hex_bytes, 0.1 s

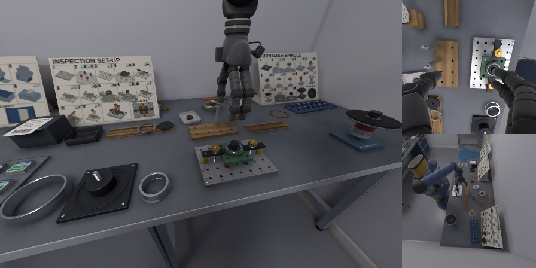R 87 162 401, 0 100 -2, 22 -2 -98, 113, tips 0 -72 177, 15 64 178, -15 63 178. Base. Head -3 34. Camera 317, 0 56 83, 100 0 0

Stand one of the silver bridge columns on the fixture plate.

80D76E7F97EA8017FF5E580081F8008007CD7FF8007D17FF800800800800800
